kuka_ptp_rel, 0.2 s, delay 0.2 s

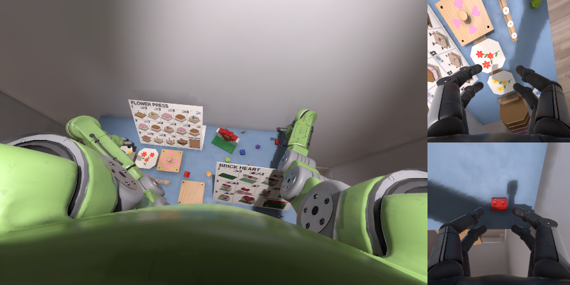R joints 24 30 0 53 149 100 125, 537 -400 831, 0 0 -100, 100 0 0, 47, tips 18 -31 147, 18 31 147, -18 31 146, -18 -31 146. L joints 53 -28 64 75 58 -146 -21, 291 473 991, -1 0 -100, -89 45 0, 58, tips 19 37 146, 18 -37 147, -18 -37 147, -18 37 146. Torso joints 842. Base. Camera 93 6 1666, 41 4 -91, 11 -99 0

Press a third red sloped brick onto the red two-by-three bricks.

R: PTP_REL {A1 -0.06, A2 1.52, A3 -1.41, A4 -2.70, A5 1.38, A6 -3.39, A7 1.45}
R: GRIP(46.9)
L: PTP_REL {A1 0.06, A2 -0.01, A3 0.00, A4 0.02, A5 0.02, A6 0.00, A7 -0.05}
L: GRIP(57.5)
